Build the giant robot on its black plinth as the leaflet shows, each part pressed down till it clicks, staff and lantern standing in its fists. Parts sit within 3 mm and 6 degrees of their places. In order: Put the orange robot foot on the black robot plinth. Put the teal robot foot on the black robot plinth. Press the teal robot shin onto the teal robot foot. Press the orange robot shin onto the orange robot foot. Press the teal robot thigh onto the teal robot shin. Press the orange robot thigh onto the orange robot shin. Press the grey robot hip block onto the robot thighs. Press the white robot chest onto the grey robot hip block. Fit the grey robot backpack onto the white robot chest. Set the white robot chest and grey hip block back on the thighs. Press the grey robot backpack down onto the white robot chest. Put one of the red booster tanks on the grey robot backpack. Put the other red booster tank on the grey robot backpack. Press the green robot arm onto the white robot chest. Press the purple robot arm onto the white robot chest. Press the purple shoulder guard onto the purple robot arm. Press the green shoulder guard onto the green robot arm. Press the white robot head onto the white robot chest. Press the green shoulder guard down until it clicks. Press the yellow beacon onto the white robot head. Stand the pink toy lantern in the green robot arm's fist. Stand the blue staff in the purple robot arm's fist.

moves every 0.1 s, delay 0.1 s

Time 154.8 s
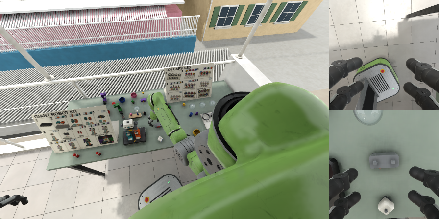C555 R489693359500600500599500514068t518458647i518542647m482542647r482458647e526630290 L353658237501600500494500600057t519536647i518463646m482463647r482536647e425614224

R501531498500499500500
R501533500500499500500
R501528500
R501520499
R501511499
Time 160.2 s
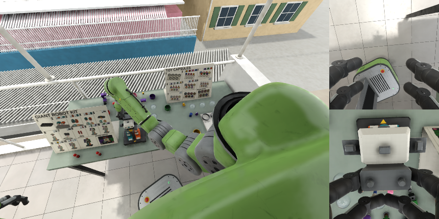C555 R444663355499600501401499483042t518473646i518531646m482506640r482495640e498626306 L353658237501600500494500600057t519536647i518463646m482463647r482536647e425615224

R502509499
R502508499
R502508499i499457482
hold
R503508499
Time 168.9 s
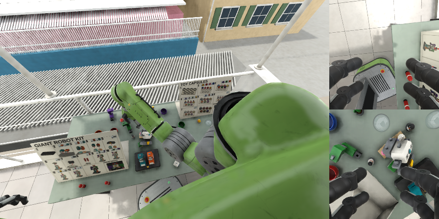C555 R457657341500600500588500452044t519470647i518529647m482530647r482470647e515612291 L353658237501600500494500600057t519536647i518463646m482463647r482536647e425615224

hold
R502502498499500498500
R501507498497500496500
R499515496494500493500
R498521495492499489500
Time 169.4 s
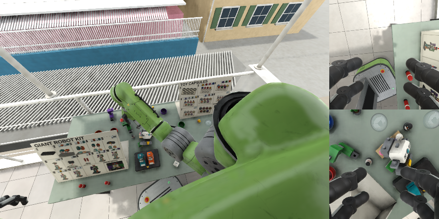C555 R457659340504600497587495452044t519470647i518529647m482530647r482470647e511611294 L352657237501600500494500600057t519536647i518463646m482463647r482536647e425615224

R498524494490499487500
R499526492489499486500
R500527491489499486500
R500527491490499486500
R500524492491499487500
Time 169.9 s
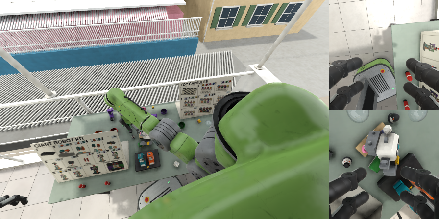C555 R457673335530593477583463458044t519470647i518529647m482530647r482470647e497608303 L353657237501600500494500600057t519536647i518463646m482463647r482536647e426615224

R500521494492499489500
R500515496494499492500e480503513 Le499499500
R501510497496499496500
R501504498498500499500 L502499500
R502500499500500500500
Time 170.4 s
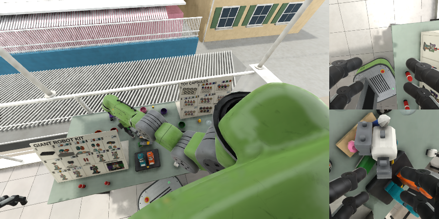C555 R457681332545583467576445465044t519470647i518529647m482530647r482470647e488607308 L353656237501600500494500600057t519536647i518463646m482463647r482536647e426613223

hold
hold
R503503498
R505508497499500500500
R507512495
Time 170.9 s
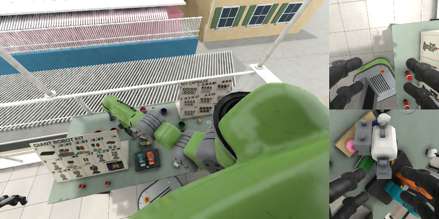C555 R457682332545583467576445465044t519470647i518529647m482530647r482470647e489608308 L353657237501600500494500600057t519536647i518463646m482463647r482536647e426614224

R509513494
R510514493
R510514493
R510514494
R509513495
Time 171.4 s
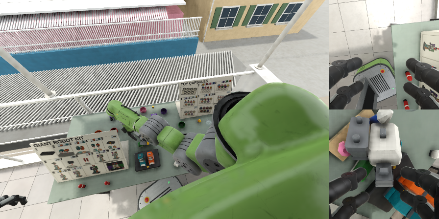C555 R461690329545583466576445465044t519470647i518529647m482530647r482470647e492615305 L353656237501600500494500600057t519536647i518463646m482463647r482536647e425614224

R508512495
R507510495
R507508496
R505506497
R504504498
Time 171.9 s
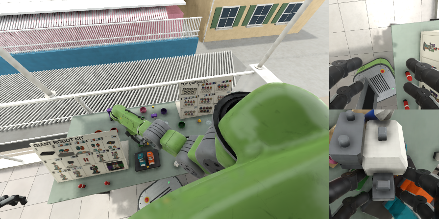C555 R465696327545583466576445465044t519470647i518529647m482530647r482470647e495619304 L353657237501600500494500600057t519536647i518463646m482463647r482536647e426614224

R503502498
hold
hold
hold
Rt500506500i500494500m500494500r500506500
Rt500512500i500489500m500489500r500511500
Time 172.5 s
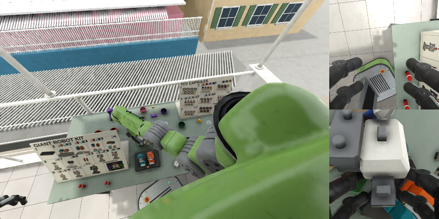C555 R465697326545583466576445465041t519471647i518529647m482529647r482471647e495619303 L353657237501600500494500600057t519536647i518463646m482463647r482536647e426614224

Rt500505499i500494499m500494499r500506499
Rt500513496i500481494m500481494r500519494
Rt500522490i500469486m500469486r500531486
Rt500528487i500462480m500463481r500538480
hold
Rt500526488
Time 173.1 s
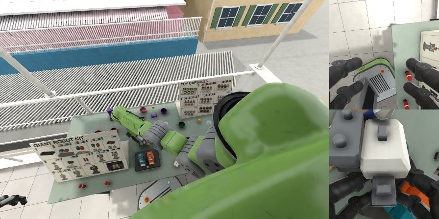C555 R465697326545583466576445465026t519479646i518521646m482521646r482479646e495619303 L353657237501600500494500600057t519536647i518463646m482463647r482536647e425614224

Rr500536481
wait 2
R502497499
R502494498
R501492497
R502490496
R502489495
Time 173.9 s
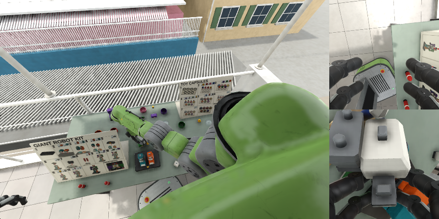C555 R465694325545583466576445465026t519479646i518521646m482521645r482479646e496618302 L353657237501600500494500600057t519536647i518463646m482463647r482536647e426614224

R502488496502500500500
R502486499506500500500
R502485500509501501500
R503485500509501501500
R503487500508500500500
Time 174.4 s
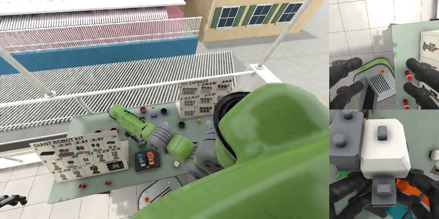C555 R466687325543587476576450459025t519479646i518521646m482521645r482479646e501616297 L353657237501600500494500600057t519536647i518463646m482463647r482536647e425614224

R502490501507500500500
R501494500504500500500e502494497
R501497500
hold
hold
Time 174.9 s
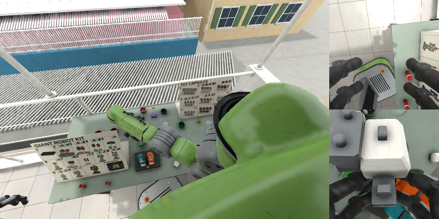C555 R466685325543588481576453455025t519479646i518521646m482521645r482479646e502615295 L353658237501600500494500600057t519536647i518463646m482463647r482536647e425614224

hold
R502496501503500501500
R503493502506500501500
R504489504510500501500
R504485507514500501500
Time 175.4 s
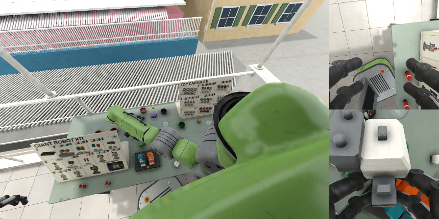C555 R467683326542590489577458452025t519479646i518521646m482521645r482479646e505615292 L353658237501600500494500600057t519536647i518463646m482463647r482536647e426614224

R505482509518499502500
R506480511520499502500
R510480513520501501500
R513481515519502499500
R518482518518503498500
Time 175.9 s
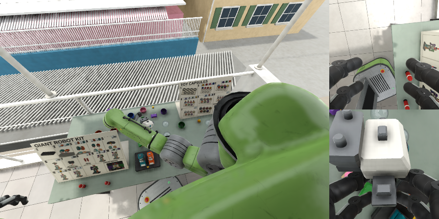C555 R470673334540589521577479440025t519479646i518521646m482521645r482479646e513616285 L352658237501600500494500600057t519536647i518463646m482463647r482536647e425614224

R522482520518505497500
R526482522518506496500
R527483522516507495500
R531485522514508495500e508506498 Le500499500
R534487522512508495500
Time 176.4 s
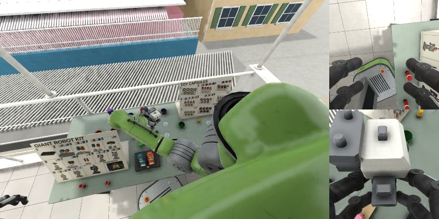C555 R484663346549577541569495427025t519479646i518521646m482521645r482479646e520617282 L352657237501600500494500600057t519536647i518463646m482463647r482536647e425614224

R538489521509509495500
R541490521507510495500
R540492519505509495500
R536494516504508496500
R527495512503506497500
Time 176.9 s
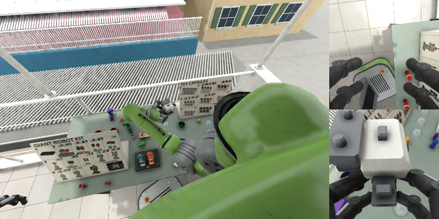C555 R504657357561568541556500417025t519479646i518521646m482521645r482479646e525618282 L352657237501600500494500600057t519536647i518463646m482463647r482536647e425613224

R517497507502504498500
R509498503
hold
hold
hold
B500502500
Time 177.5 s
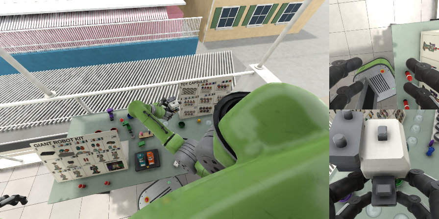C555 R509656359564566540553500415025t519479646i518521646m482521645r482479646e525618282 L352657237501600500494500600057t519536647i518463646m482463647r482536647e425613224

B499507500
B497514500
B496521500
B495528500
B494535500
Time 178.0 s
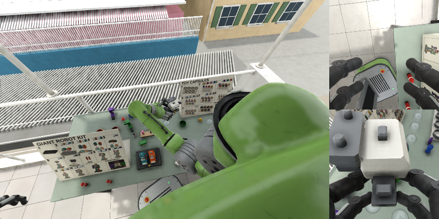C555 R508657359564566539553500415025t519479646i518521646m482521645r482479646e523618280 L352656237501600500494500600057t519536647i518463646m482463647r482536647e423613221

B492542499
B491547499
B491551500
B491554500
B490557499
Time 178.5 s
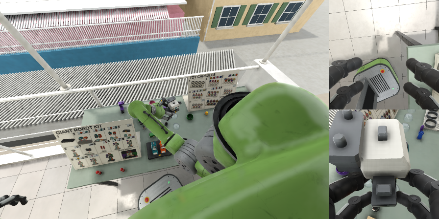C555 R509657359564566540553500415025t519479646i518521646m482521645r482479646e523618280 L352657237501600500494500600057t519536647i518463646m482463647r482536647e423613222

B489560499
R500499499 B489561500
B489561500
B489560499
B489559499
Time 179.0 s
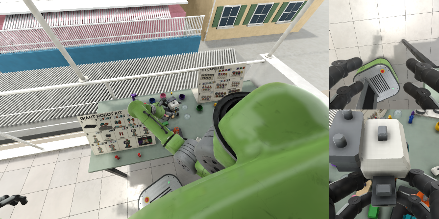C555 R509656359564566540553500415025t519479646i518521646m482521645r482479646e523618280 L353657237501600500494500600057t519536647i518463646m482463647r482536647e423613222

B489557500
B490553500
B491548500
B492544500
B493538499
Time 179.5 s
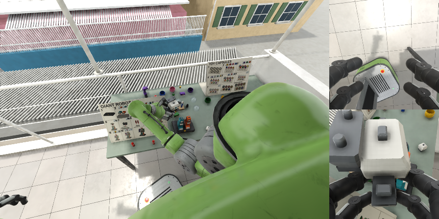C555 R509656360564566540553500415025t519479646i518521646m482521645r482479646e524618281 L353657238501600500494500600057t519536647i518463646m482463647r482536647e424613223

B495532499
B496525500
B497518500
B498510500
hold
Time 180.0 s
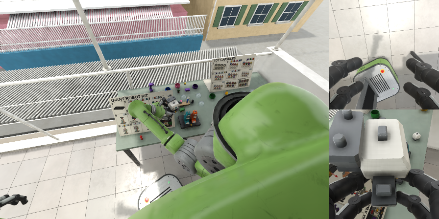C555 R509656360564566540553500415025t519479646i518521646m482521645r482479646e527618283 L353657238501600500494500600057t519536647i518463646m482463647r482536647e427613225

hold
hold
hold
hold
R506499501500502500500
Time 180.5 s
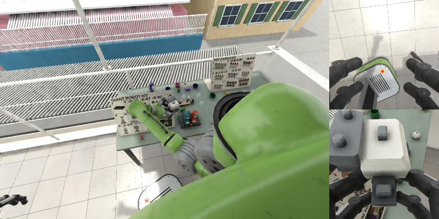C555 R508657359564566540553500415025t519479646i518521646m482521645r482479646e525618282 L352657237501600500494500600057t519536647i518463646m482463647r482536647e425613223

R515500504500505500500
R527502510500509500500
R537504515500512500500
R545506519501514500500
R549508520501515500500
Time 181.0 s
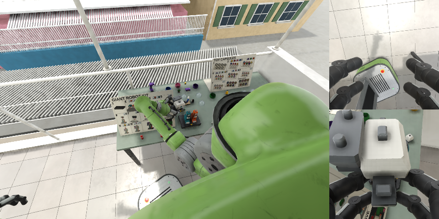C555 R522658364569566529539500408025t519479646i518521646m482521645r482479646e526619286 L352657237501600500494500600057t519536647i518463646m482463647r482536647e425613224

R547512519501513499500
R542515516501510499500
R532517511501507499500
R521518507501504499500
R510515504501502499500
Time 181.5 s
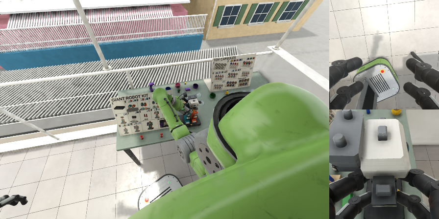C555 R543666372574565515520500402025t519479646i518521646m482521645r482479646e527623292 L352657237501600500494500600057t519536647i518463646m482463647r482536647e425613224

R504510501
R501504500
hold
hold
hold
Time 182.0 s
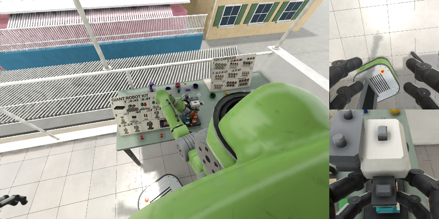C555 R544670373575564515519500402025t519479646i518521646m482521645r482479646e527624293 L352657237501600500494500600057t519536647i518463646m482463647r482536647e425613224

R501500499
R500504499
R500508499
R500510499
R501511499
R501508499500500501500
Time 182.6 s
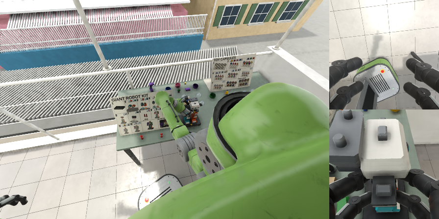C555 R544674373575564515519500402025t519479646i518521646m482521645r482479646e527626293 L352657237501600500494500600057t519536647i518463646m482463647r482536647e425613224

R501505499
R500504499
R500505499
R501506499
R501507499
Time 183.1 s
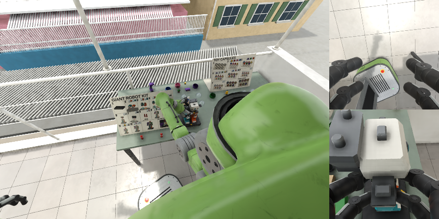C555 R544676374575565515519501402025t519479646i518521645m482521645r482480645e527626294 L352657238501600500494500600057t519536647i518463646m482463647r482536647e425613224

hold
R501508499
hold
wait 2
R501503500t500514495i500480493m500480493r500520493
R501505499t500499500i500499500m500499500r500501500
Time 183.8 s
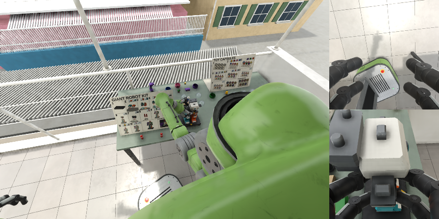C555 R544676374575564515519501402025t519479646i518521645m482521645r482480645e527626295 L352657238501600500494500600057t519536647i518463646m482463647r482536647e425613225

Ri500501500m500501500r500499500
R501505498t500498500i500501500m500501500r500499500
Rt500498500i500501500m500501500r500499500
Rt500498500i500502500m500502500r500498500
R499497498t500494500i500507500m500507500r500492500
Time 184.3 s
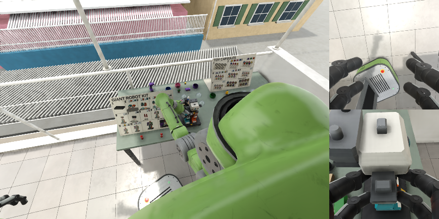C555 R544677373575565515519500402032t519476646i518524646m482524646r482477646e527627293 L352657237501600500494500600057t519536647i518463646m482463647r482536647e425613224

R495494498t499494500i500509500
R491491497i500506500
R488489497i500502500
R484486496t500499500
R482483495
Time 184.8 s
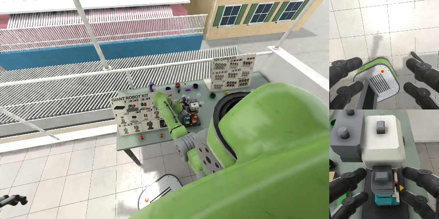C555 R539673372575565515519501402045t518470646i518531646m482531646r482470646e525625293 L352657237501600500494500600057t519536647i518463646m482463647r482536647e425613224

R481482495
R482484496r500500501
R489490498
R497496499
hold
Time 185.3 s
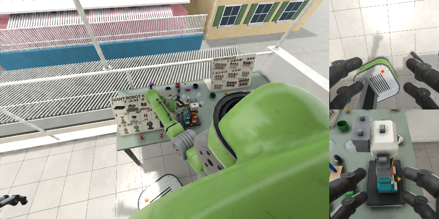C555 R531666371575565515519501402046t519469646i518531646m482531646r482469647e523621295 L352657237501600500494500600057t519536647i518463646m482463647r482536647e425613224

hold
hold
R501500499
R501498499500500501500t500504501i500496501m500496501r500506500
R501495500499500503500
R501489500498500507500t500504500i500496500m500496500r500506499
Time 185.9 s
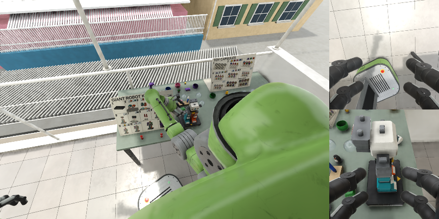C555 R531665370574566515519500402042t519471647i518530647m482529647r482472647e523620294 L352657237501600500494500600057t519536647i518463646m482463647r482536647e425613224

R500482500498500511500t500506500i500495500m500494500r500506500
R500477501497500515500i500494500m500494500r500505500
R501475502496501517500t500505500m500495500r500505500
R503475503496501518500t500505500i500495500m500495500r500505500
R507478505496500518500t500505500i500494500m500495500r500505500
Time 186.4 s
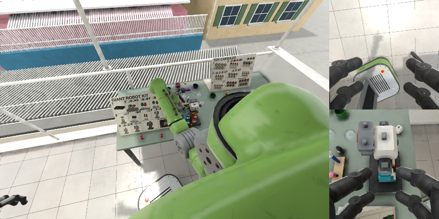C555 R530655371555583510519500402027t519479647i518522647m482522647r482480647e526614295 L352657237501600500494500600057t519536647i518463646m482463647r482536647e425613224

R513482508496500518500t500505500m500495500r500505500e509493509
R518487510497500518500t500505500i500494500m500495500r500505500
R521490512497500518500t500505500i500494500m500494500r500505500
R523491513496500518500t500505500i500494500m500495500r500505500
R523492513497500517500t500505500i500494500m500494500r500506500
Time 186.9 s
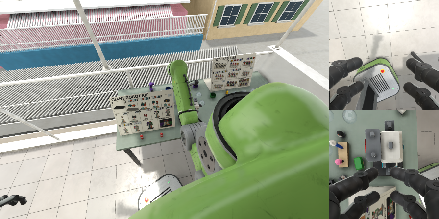C555 R537647376524597504519500402011t519487647i518514647m482514647r482487647e533609302 L352656237501600500494500600057t519536647i518463646m482463647r482536647e425613224

R521493511498500516500t500505500i500494500m500494500r500506500
R517494508498500513500t500505500i500494500m500494500r500506500
R512495505498500508500t500505500i500494500m500494500r500505500
R507497503499500504500t500504498i500493497m500494497r500506497
Rt500513493i500481490m500481490r500519490
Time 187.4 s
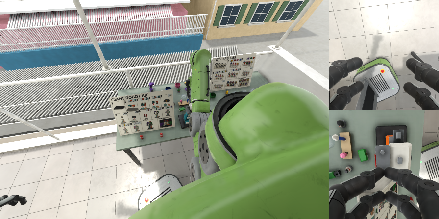C555 R545644381501600499519499402000t519494647i518507648m482507648r482494647e538605308 L352656237501600500494500600057t519536647i518463646m482463647r482536647e425613224

Rt500522487i500468480m500468480r500532480
R500499498501500500500t500527483i500462473m500462473r500538473
hold
Rr500537473
R501507500
